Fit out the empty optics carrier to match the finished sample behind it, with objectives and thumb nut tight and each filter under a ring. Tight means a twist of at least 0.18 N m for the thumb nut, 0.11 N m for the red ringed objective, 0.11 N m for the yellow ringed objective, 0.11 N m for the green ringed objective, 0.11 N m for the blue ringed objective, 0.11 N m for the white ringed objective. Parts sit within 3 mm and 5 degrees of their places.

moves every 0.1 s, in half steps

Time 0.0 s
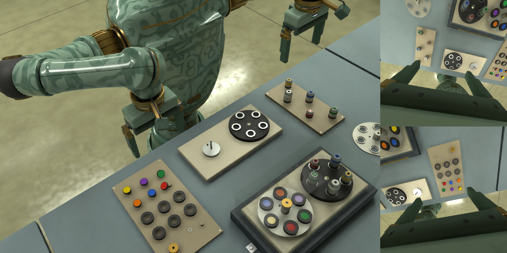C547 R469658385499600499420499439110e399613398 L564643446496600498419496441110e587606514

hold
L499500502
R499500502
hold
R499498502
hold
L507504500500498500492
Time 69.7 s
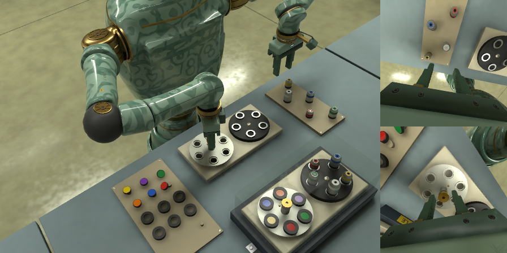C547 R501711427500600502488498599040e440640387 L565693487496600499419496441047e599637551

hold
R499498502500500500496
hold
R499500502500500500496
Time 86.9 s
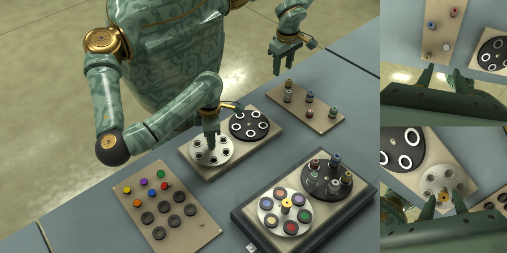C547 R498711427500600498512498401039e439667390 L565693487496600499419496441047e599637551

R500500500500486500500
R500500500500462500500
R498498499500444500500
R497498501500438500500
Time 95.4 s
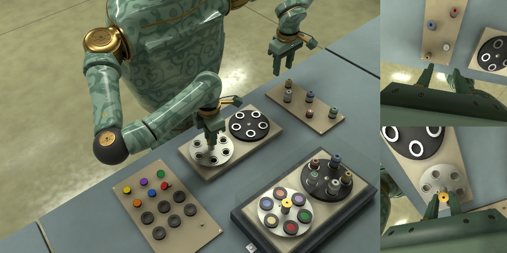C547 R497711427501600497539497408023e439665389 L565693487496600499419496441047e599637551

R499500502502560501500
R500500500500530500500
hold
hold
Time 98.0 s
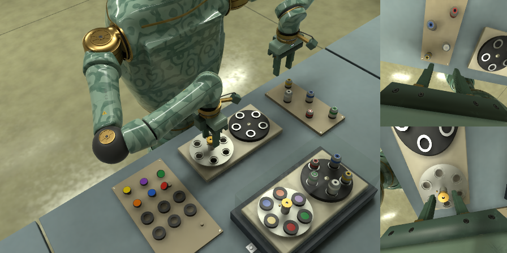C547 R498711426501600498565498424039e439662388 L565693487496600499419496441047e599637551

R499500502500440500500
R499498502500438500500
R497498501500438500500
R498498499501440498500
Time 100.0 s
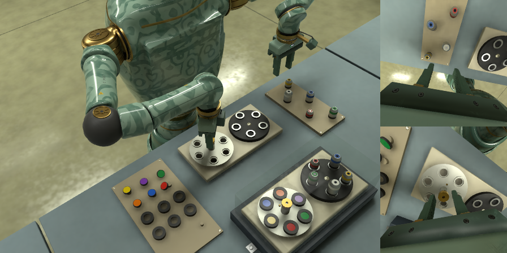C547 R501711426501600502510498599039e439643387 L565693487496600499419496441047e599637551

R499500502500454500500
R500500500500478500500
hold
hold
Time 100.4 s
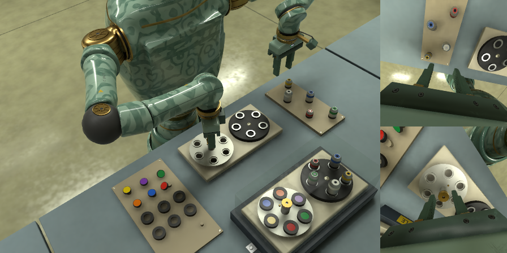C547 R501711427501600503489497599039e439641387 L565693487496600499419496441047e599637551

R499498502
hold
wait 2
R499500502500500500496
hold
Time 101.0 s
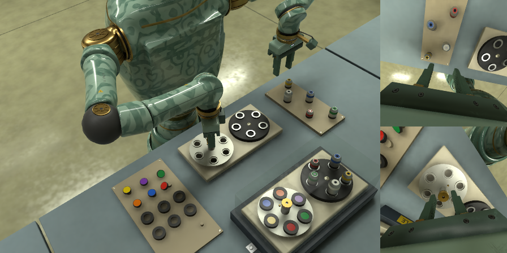C547 R501711427501600503489497599035e439641387 L565693487496600499419496441047e599637551

R500500500500500500496
hold
R499498502500500500496
R499498502
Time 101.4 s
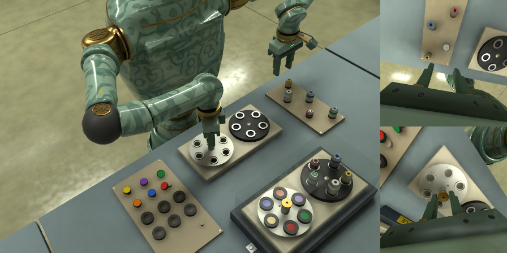C547 R501711427501600503489497599027e439641387 L565693487496600499419496441047e599637551

R500500500498500499496
R500500500
R499500502500500500496
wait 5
R500498500
hold
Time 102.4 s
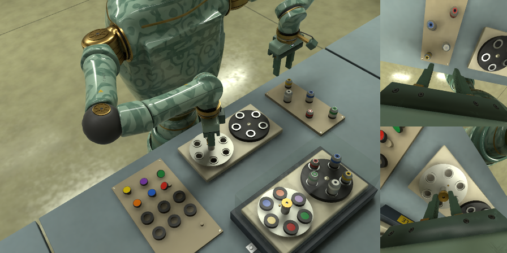C547 R501711427501600502489498599023e439641387 L565693487496600499419496441047e599637551

hold
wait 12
R499498502500518500500
R500498500500550500500
R499498502500570500500
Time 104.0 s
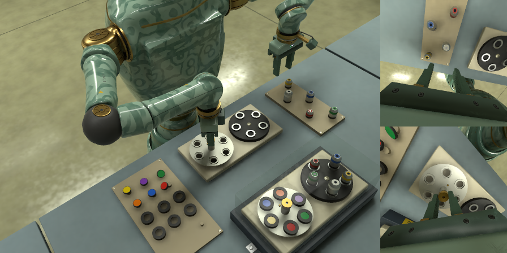C547 R501711426501600502506498600023e439642387 L565693487496600499419496441047e599637551

R499498502500578500500
R499498502500580500500
R500498500500580500500
R500498500500578500500
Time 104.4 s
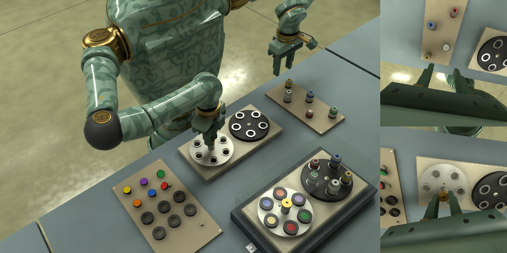C547 R500711425502600501561498579023e439647387 L565693487496600499419496441047e599637551

R500498500500578500500
R499498502501578498500
R499498502501580498500
R499498502500580500500
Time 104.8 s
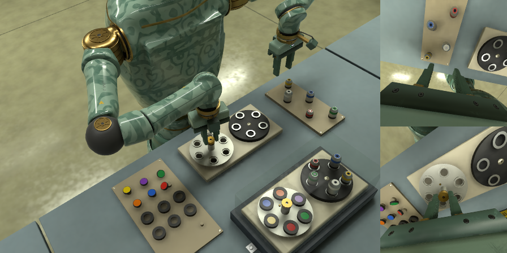C547 R499711425503600499595498531023e438652387 L565693487496600499419496441047e599637551

R499498502500578500500
R499498502500578500500
R499498502500578500500
R499498502501578498500
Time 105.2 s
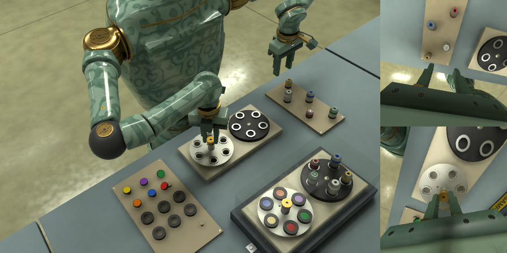C547 R498711425502600498596498472023e439657387 L565693487496600499419496441047e599637551

R499498502501580498500
R499500502501580498500
R499500502502578501500
R499498502502578501500
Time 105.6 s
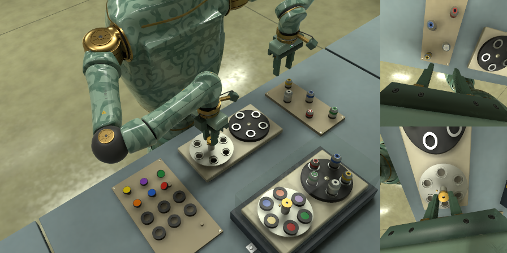C547 R497711426501600498564498423023e438662388 L565693487496600499419496441047e599637551

R500498500500580500500
R500498500500580500500
R500498500501560498500
R500498500501528498500
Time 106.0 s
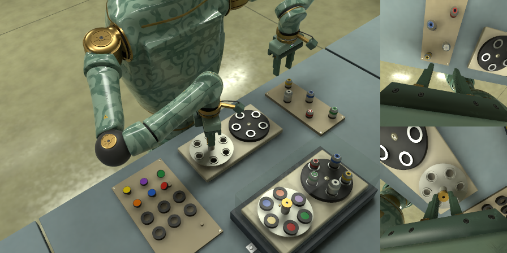C547 R497711427499600498514498401023e439667390 L565693487496600499419496441047e599637551

hold
R500498500500500500500
hold
R500498500500500500516
hold
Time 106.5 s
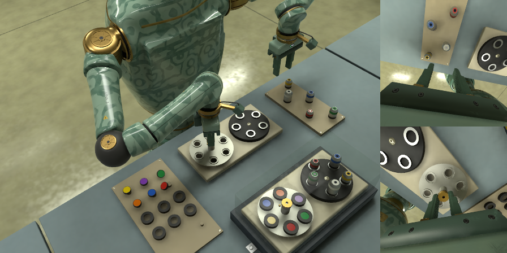C547 R497711427500600498511498401032e439668390 L565693487496600499419496441047e599637551

hold
R497500501
hold
hold
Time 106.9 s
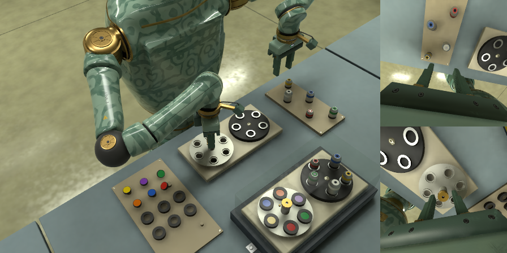C547 R497711427499600498511498401039e438668390 L565693487496600499419496441047e599637551

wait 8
R500500500500500500496
hold
R499498502500500500496
R499498502500500500496
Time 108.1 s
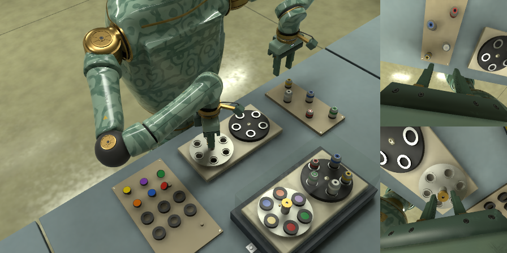C547 R497711427499600498511498401034e438668390 L565693487496600499419496441047e599637551

R499498502500500500496
R500500500500500500496
R500500500500500500496
R500500500500500500496
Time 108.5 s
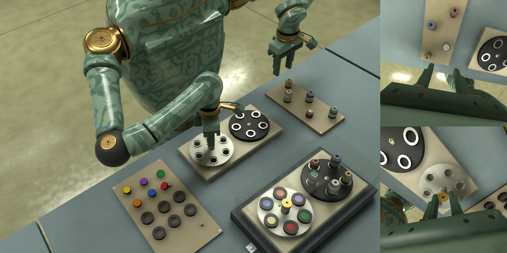C547 R497711427499600498511498401026e438668390 L565693487496600499419496441047e599637551

R499500502500500500496
R500498500500500500496
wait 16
R500500500500500500515
R500500500500500500514
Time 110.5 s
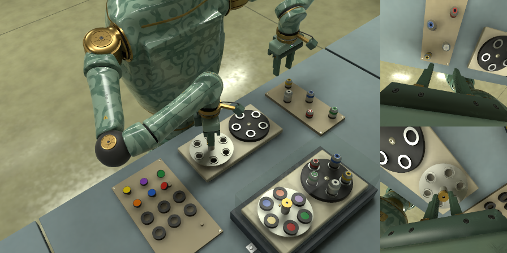C547 R497711427499600498511498401035e439668390 L565693487496600499419496441047e599637551

hold
hold
hold
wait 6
R499498502500486500500
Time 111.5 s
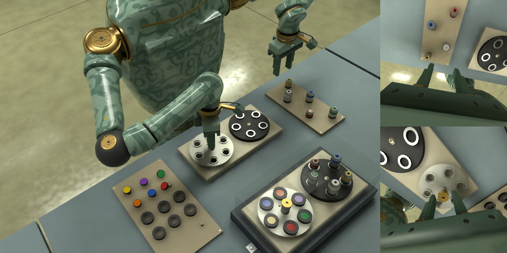C547 R497711427499600498512499401037e439668390 L565693487496600499419496441047e599637551

R499498502500462500500
R499498502500444500500
R500498500500438500500
R498500499502438501500
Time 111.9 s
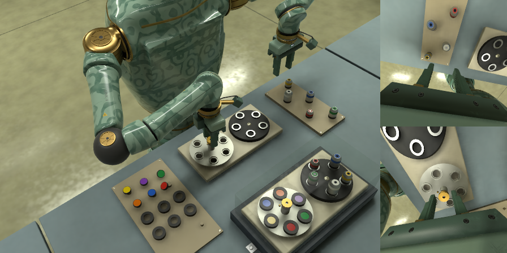C547 R497711426500600498551499414037e439664389 L565693487496600499419496441047e599637551

R498500499502440501500
R500500500500440500500
R500498500500440500500
R499498502500440500500
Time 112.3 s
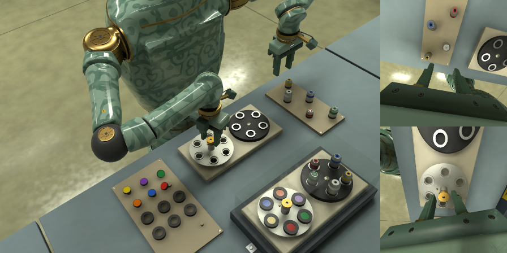C547 R498711426500600499584499446037e439660388 L565693487496600499419496441047e599637551

R499498502500438500500
R500498500500438500500
R500500500500440500500
R500498500500440500500
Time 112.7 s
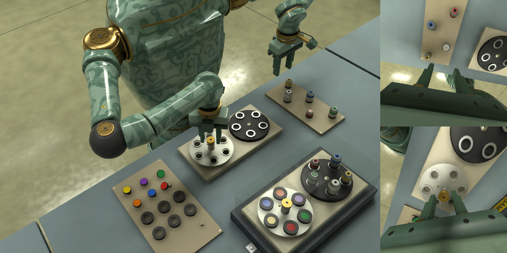C547 R498711425500600499599500490037e439655387 L565693487496600499419496441047e599637551

R499498502502440501500
R499498502502440501500
R500500500500440500500
R500500500500438500500
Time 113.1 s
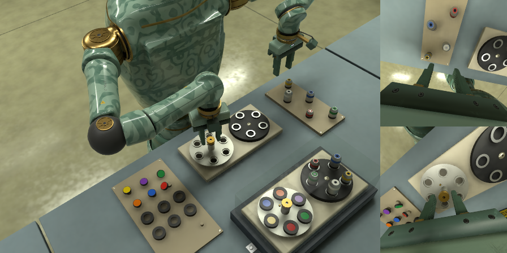C547 R499711425500600499594500535037e439651387 L565693487496600499419496441047e599637551

R500498500500438500500
R500498500500440500500
R499500502500440500500
R499500502500440500500
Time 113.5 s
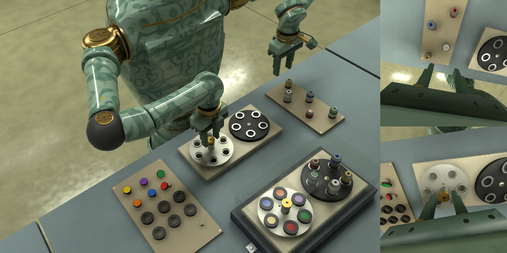C547 R500711426500600499568500574037e440647387 L565693487496600499419496441047e599637551

R499498502502438501500
R500498500502438501500
R500498500500440500500
R500500500500440500500
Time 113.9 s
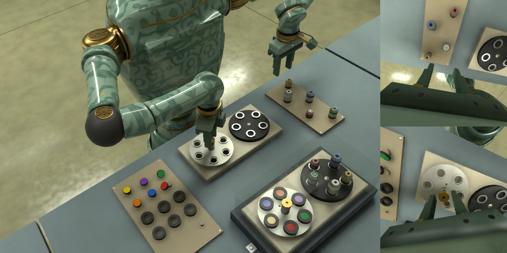C547 R500711426500600500527500596037e440644387 L565693487496600499419496441047e599637551

R499500502500440500500
R500498500500440500500
R498498499500452500500
R500500500500478500500
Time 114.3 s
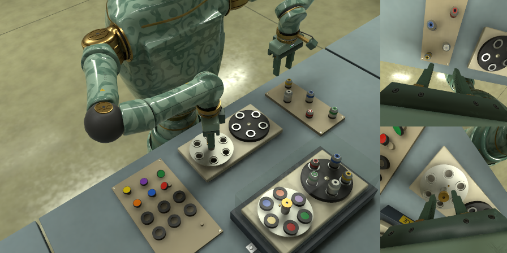C547 R500711426500600500489500599037e441640387 L565693487496600499419496441047e599637551

hold
R500498500500500500500
R498498499
hold
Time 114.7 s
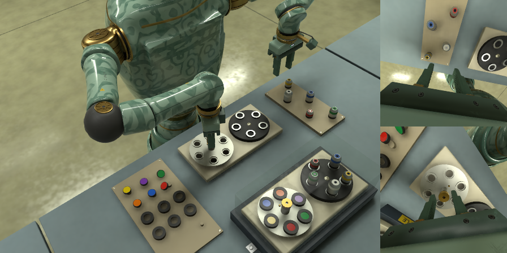C547 R500711426500600500489500599037e441640387 L565693487496600499419496441047e599637551

hold
hold
R499500502500500500496
hold
R500498500500500500496
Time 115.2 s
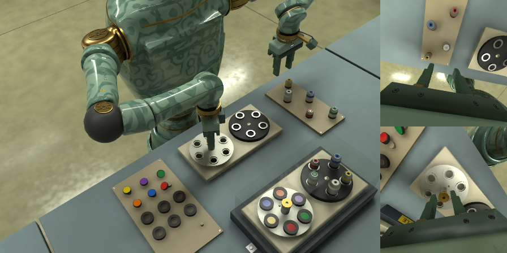C547 R500711426500600500489500599032e441640387 L565693487496600499419496441047e599637551

R500498500500500500496
R500500500500500500496
R499500502500500500496
R499500502500500500496
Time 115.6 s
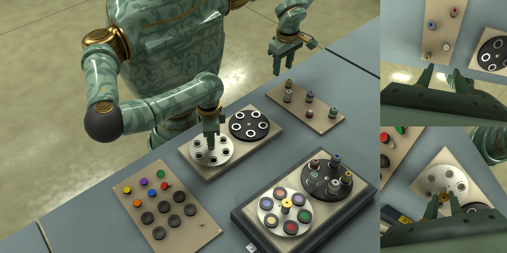C547 R500711427500600500489500599024e441640387 L565693487496600499419496441047e599637551

R500498500500500500496
R500498500500500500496
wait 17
R498498499500508500500
R498498499500520500500
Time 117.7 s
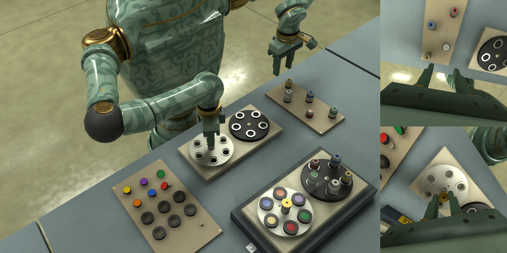C547 R500711427499600500491500600023e441641387 L565693487496600499419496441047e599637551

R500498500500528500500
R499498502500530500500
R499498502498530499500
R499498502498532499500
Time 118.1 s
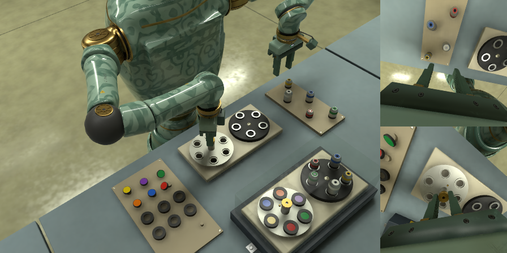C547 R500711426500600500512500599023e440642387 L565693487496600499419496441047e599637551

R499498502500532500500
R500498500500530500500
R500498500500530500500
R500498500500530500500
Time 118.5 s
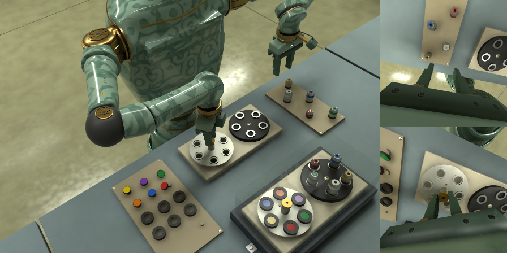C547 R500711426500600500535500594023e440644387 L565693487496600499419496441047e599637551

R498498499500530500500
R498498499500530500500
R499498502498530499500
R499498502498530499500
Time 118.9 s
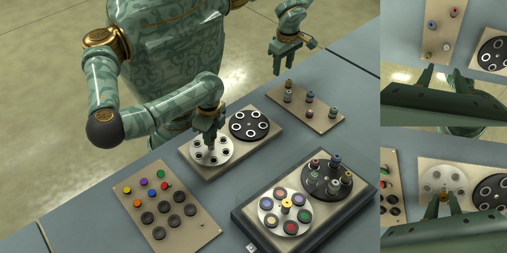C547 R500711426500600500556500583023e440646387 L565693487496600499419496441047e599637551

R499498502500530500500
R499498502500532500500
R499498502500532500500
R499498502500530500500
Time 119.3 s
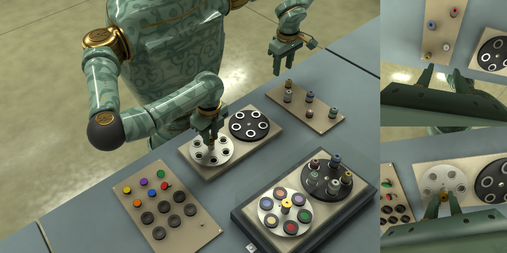C547 R500711426500600499574500567023e440648387 L565693487496600499419496441047e599637551

R499498502500522500500
R499498502500510500500
hold
hold
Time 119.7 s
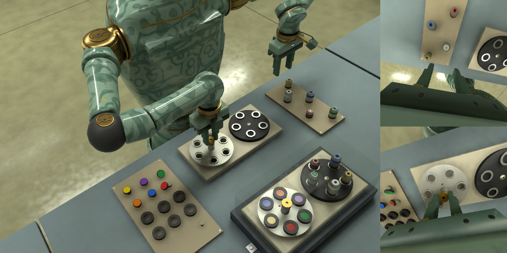C547 R499711426500600499580500560023e440649387 L565693487496600499419496441047e599637551

R499498502500516500500
R499498502500542500500
R499498502498562499500
R500498500498568499500
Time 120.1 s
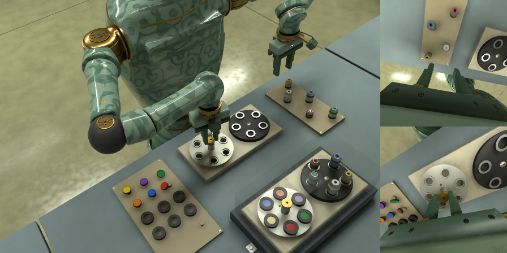C547 R499711425500600499594500535023e440651387 L565693487496600499419496441047e599637551

R500498500500566500500
R500500500500566500500
R500500500500568500500
R500500500498568499500
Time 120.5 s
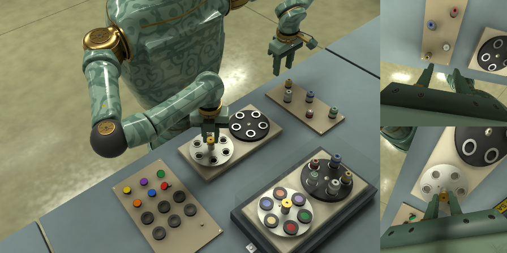C547 R498711426500600499599500485023e440655387 L565693487496600499419496441047e599637551

R500498500498568499500
R500498500499566497500
R500498500499566497500
R500500500500568500500
